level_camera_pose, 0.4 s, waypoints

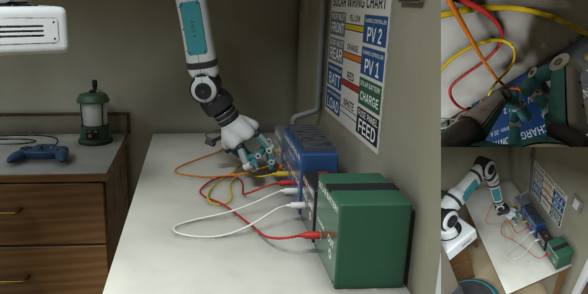R 108 412 1242, 57 82 2, 82 -57 4, 34, tips 0 28 100, 26 -8 108, 14 19 147, -14 19 147, -25 -8 109. Base. Camera 456, 0 28 96, 100 0 0
R527603561557582502582443504034t500500500i500500500m500500500r500500500l500500500 B500500500

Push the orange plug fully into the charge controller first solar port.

R527603561557582502582443504019m492490499r508490499l501500500
